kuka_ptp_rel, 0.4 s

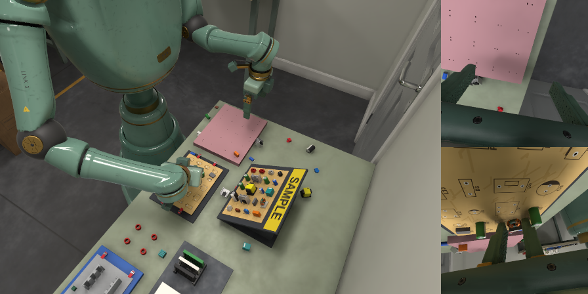R joints 15 32 -38 78 108 -87 -74, 317 -156 830, -24 66 -71, -94 -33 0, 22. L joints 12 -6 -14 96 47 -135 64, 389 135 897, 0 0 -100, 0 100 0, 110. Torso joints 471. Base. Camera 650 -555 1585, -30 54 -79, 86 51 1

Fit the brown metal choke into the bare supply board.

R: PTP_REL {A1 0.09, A2 -0.14, A3 -0.01, A4 -0.30, A5 0.03, A6 -0.03, A7 -0.12}
R: GRIP(18.3)
